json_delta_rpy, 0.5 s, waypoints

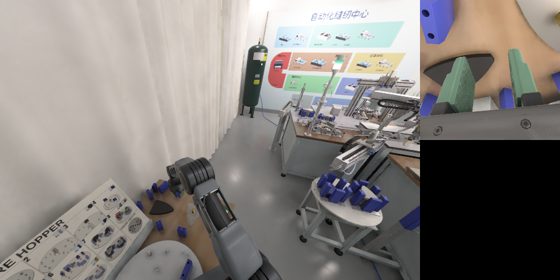R 602 96 911, 0 0 -100, -81 -59 0, 39. Base. Camera 22 132 1643, 78 -33 -54, -39 -92 0

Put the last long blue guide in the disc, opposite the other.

{"arm": {"position": {"x": -0.1, "y": 0.0, "z": 0.1}}, "base": {"forward": 9.5, "left": 0.0, "turn_left": 0.0}}
